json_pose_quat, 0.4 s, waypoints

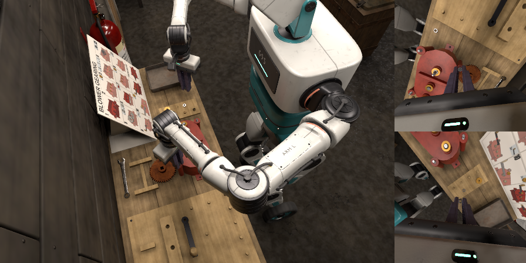R 358 -202 948, 0 0 -100, 75 -67 0, 12. L 470 102 914, 0 0 -100, 81 59 0, 12. Base. Camera 459 559 1824, -8 -52 -85, -96 27 -7
{"right": {"position": [0.358, -0.202, 0.948], "rotation": [0.002, -0.913, -0.408, 0.000], "gripper": 0.012}, "left": {"position": [0.470, 0.102, 0.914], "rotation": [0.001, 0.454, 0.891, 0.001], "gripper": 0.012}, "base": [0.000, 0.000, 0.000]}

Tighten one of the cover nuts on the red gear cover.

{"right": {"position": [0.357, -0.202, 0.949], "rotation": [0.000, -0.915, -0.404, -0.003], "gripper": 0.000}, "left": {"position": [0.468, 0.102, 0.916], "rotation": [0.000, 0.453, 0.891, 0.001], "gripper": 0.027}, "base": [-0.001, 0.000, 0.000]}
